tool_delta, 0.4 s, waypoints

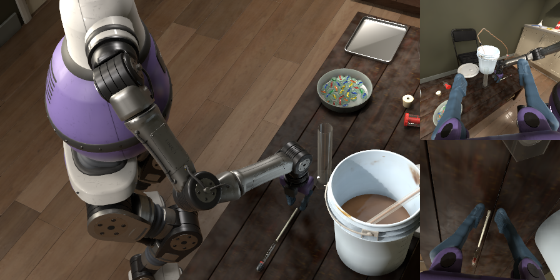R 70 1676 1189, 1 100 1, 85 0 -53, 22. L 1 1199 1611, 41 18 -89, -82 -35 -45, 100. Camera 1710, -8 75 65, 99 11 0

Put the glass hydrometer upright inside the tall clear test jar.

R495500513500500501500 L500500500
